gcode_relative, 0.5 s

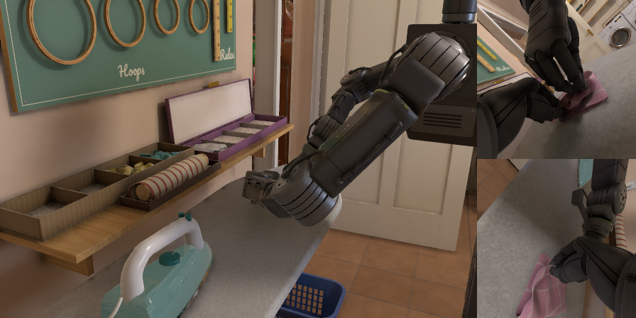R 407 -23 914, 28 -31 -91, 37 91 -20, 0, tips 12 38 103, 17 47 106, 4 45 105, -11 41 102, -23 42 92. L 471 -16 898, 16 -54 -83, -19 81 -56, 0, tips 13 -32 106, 17 -44 106, 5 -42 107, -11 -39 102, -23 -40 92. Base. Camera -9 1013 1366, 48 -82 -30, -86 -50 0

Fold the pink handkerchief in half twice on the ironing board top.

T2 G91 G1 X8.7 Y-2.6 Z0.2
